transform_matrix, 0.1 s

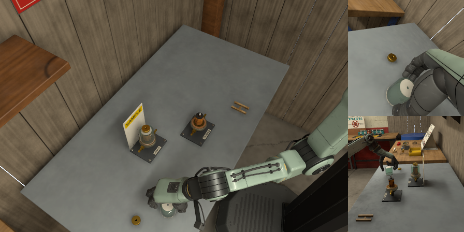R 509 241 48, 0 0 -100, 100 0 0, 67, tips 19 13 149, 30 99 150, 8 99 150, -13 48 80. Camera 414 503 974, 16 -55 -82, -96 -27 0
matrix: 0.002 1.000 0.002 0.509 1.000 -0.002 -0.001 0.241 -0.001 0.002 -1.000 0.048; gripper: 0.067; thumb: 0.019 0.013 0.149; index: 0.030 0.099 0.150; middle: 0.008 0.099 0.150; ring: -0.013 0.048 0.080

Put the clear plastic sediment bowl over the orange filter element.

matrix: 0.002 1.000 0.003 0.509 1.000 -0.002 0.000 0.241 0.000 0.003 -1.000 0.046; gripper: 0.068; index: 0.030 0.100 0.150; middle: 0.009 0.100 0.150
